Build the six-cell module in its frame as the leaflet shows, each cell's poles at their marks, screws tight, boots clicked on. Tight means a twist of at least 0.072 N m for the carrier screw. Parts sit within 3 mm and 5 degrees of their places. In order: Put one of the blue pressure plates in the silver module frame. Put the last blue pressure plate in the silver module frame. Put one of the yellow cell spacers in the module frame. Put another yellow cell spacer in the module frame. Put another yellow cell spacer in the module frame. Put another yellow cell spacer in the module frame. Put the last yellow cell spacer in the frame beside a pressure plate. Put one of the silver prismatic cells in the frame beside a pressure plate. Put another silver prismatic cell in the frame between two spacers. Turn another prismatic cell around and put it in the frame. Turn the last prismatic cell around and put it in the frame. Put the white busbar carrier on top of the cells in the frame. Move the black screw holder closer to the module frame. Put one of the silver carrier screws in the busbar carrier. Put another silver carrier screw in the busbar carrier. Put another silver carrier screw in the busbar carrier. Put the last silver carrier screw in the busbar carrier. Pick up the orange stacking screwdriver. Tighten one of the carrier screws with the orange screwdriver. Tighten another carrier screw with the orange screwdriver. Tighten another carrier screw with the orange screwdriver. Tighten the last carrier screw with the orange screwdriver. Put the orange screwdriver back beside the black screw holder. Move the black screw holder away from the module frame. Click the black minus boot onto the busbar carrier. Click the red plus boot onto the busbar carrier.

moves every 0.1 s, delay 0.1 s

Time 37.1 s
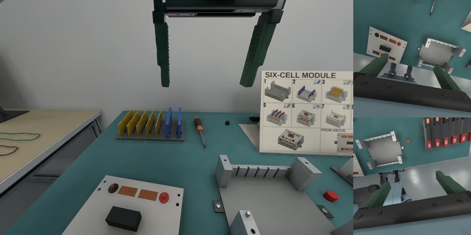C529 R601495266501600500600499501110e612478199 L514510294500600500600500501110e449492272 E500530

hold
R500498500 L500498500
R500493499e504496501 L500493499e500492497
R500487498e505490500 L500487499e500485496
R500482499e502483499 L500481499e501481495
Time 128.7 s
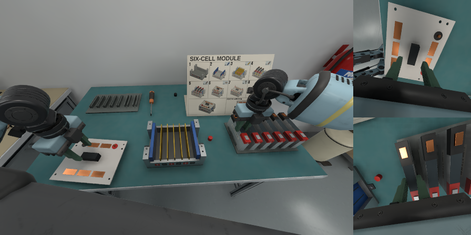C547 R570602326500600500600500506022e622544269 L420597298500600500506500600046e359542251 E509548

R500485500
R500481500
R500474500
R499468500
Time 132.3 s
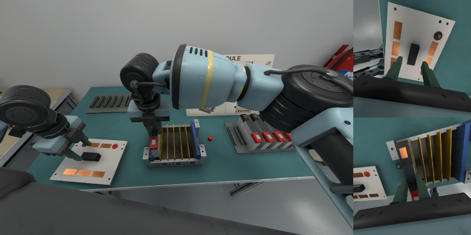C547 R483588311499600500600501506022e558534292 L420597298500600500506500600046e359542251 E509548

R500513499
R500510499
R500506500
R500502500
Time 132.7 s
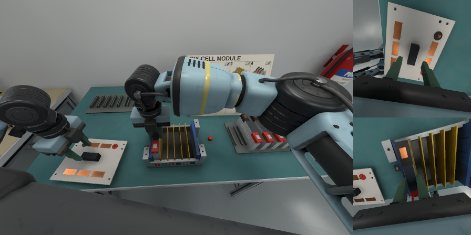C547 R483593311499600500600501506022e558537292 L420597298500600500506500600046e359542251 E509548

hold
hold
R499500500
R499503499
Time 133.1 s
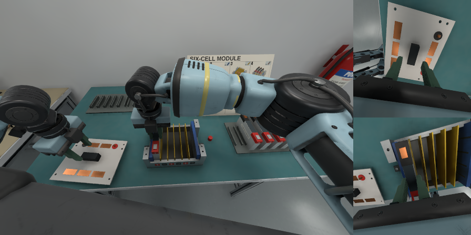C547 R483594311499600500600501506022e558537292 L420597298500600500506500600046e359542251 E509548

R500506499
R500508500
R500508500
R500507500500500500510
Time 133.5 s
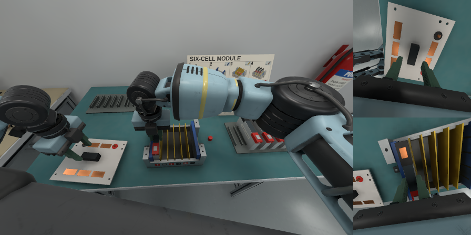C547 R483598311499600500600501506022e558539293 L420597298500600500506500600046e359542251 E509548

R500504500
hold
hold
R500500499
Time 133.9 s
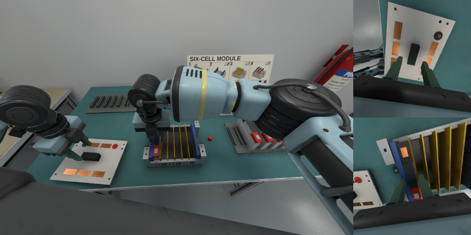C547 R483599311499600500600501506032e558540293 L420597298500600500506500600046e359542251 E509548

R500494499
R502487500
R509482502
R518482503
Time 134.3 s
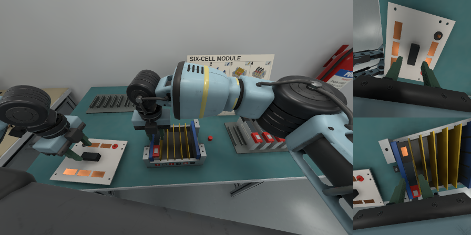C547 R483595311499600500600501506032e559539293 L420597298500600500506500600046e359542251 E509548

R533488505
R547496507
R556500509e550497494
R560501509500500499506
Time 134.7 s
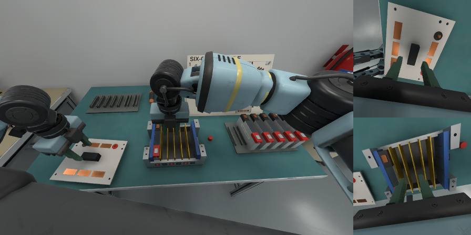C547 R500591313499600500600501506032e572536292 L420597298500600500506500600046e359542251 E509548

R562500509
R562500509
R563500509499500500500
R562501509
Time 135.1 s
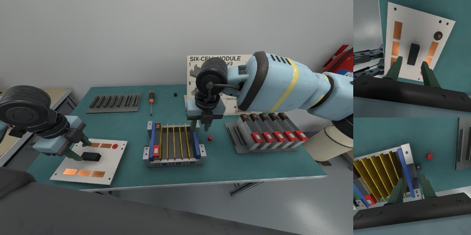C547 R527591318499600500600501506038e595536287 L420597298501600500506500600046e359542251 E509548

R562501509
R562501509e538499474
R562500509
R560500509
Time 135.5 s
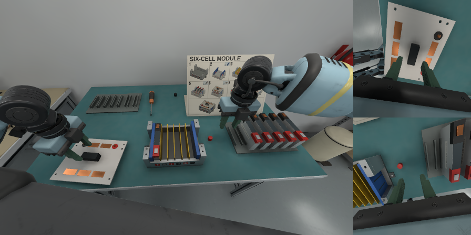C547 R555592322499600500600501506038e614537276 L420597298500600500506500600046e359542251 E509548

R556500509
R547500507
R532500505
R519501503
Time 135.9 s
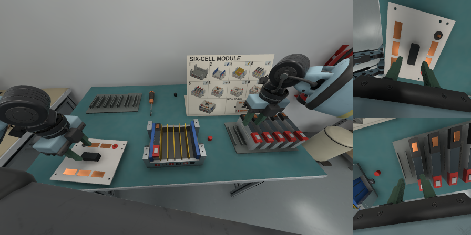C547 R577592326500600500600500506038e625538266 L420597298500600500506500600046e359542251 E509548

R509500501
R503500500
hold
hold
R500505501500499500500
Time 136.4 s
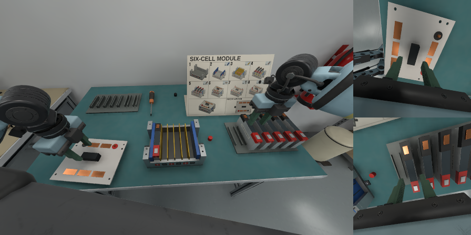C547 R581592326500600500600500506038e627538264 L420597298500600500506500600046e359542251 E509548

R500511501
R500518501
R500521501
R500519500e501505499
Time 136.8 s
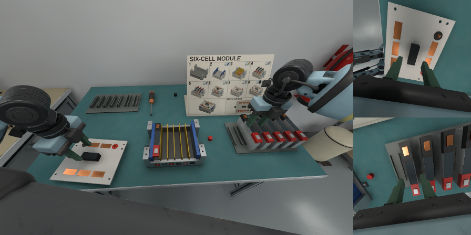C547 R581596327500600500600500507038e627541264 L420597298500600500506500600046e359542251 E509548

R500513500501500500462
R500506501
R500502500500500500500
R500501500
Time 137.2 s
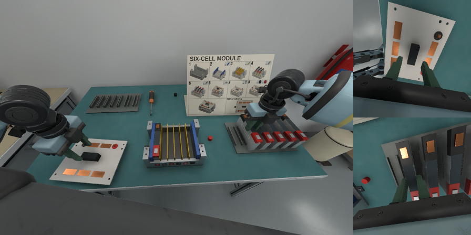C547 R581602327500600500600500507022e627542264 L420597298500600500506500600046e359542251 E509548

R500500500
R500496500
R500491500
R500485501
R500481500
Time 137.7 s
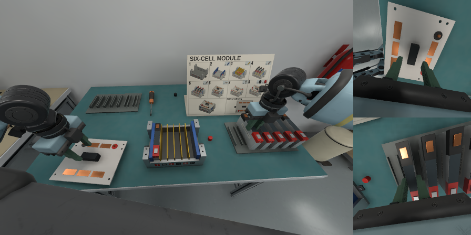C547 R581600326500600500600500507022e626542264 L420597298500600500506500600046e359542251 E509548

R500474500
R499468500
R499461500
R497457499
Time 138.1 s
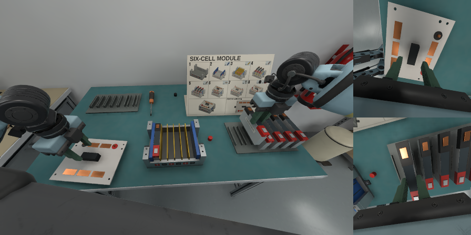C547 R581589326500600500600500507022e626538264 L420597298500600500506500600046e359542251 E509548

R489463498
R477474496e491484507
R463486494
R451494492
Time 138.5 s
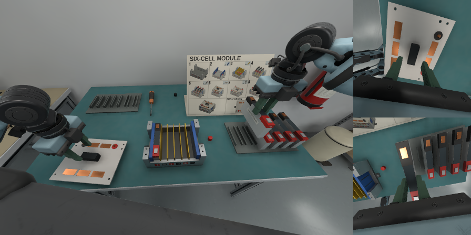C547 R574575325500600500600500507022e624531266 L420597298500600500506500600046e358542251 E509548

R443499491
R440499490
R439499489e466492524
R439498490
